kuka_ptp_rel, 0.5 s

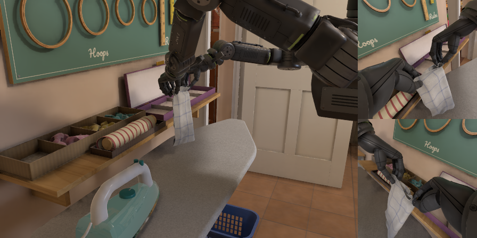R joints 68 48 -66 101 69 -47 37, 585 -101 1124, 4 42 -91, 92 34 20, 0, tips 14 38 102, 16 50 105, 3 49 105, -10 44 102, -24 45 92. L joints 125 14 -147 97 163 7 -1, 585 -14 1126, 3 -44 -90, -91 36 -20, 0, tips 13 -37 102, 17 -49 106, 3 -48 105, -11 -42 102, -23 -45 92. Torso joints 834. Base. Camera 37 911 1366, 48 -82 -30, -87 -50 0

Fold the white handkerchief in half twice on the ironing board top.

; hold
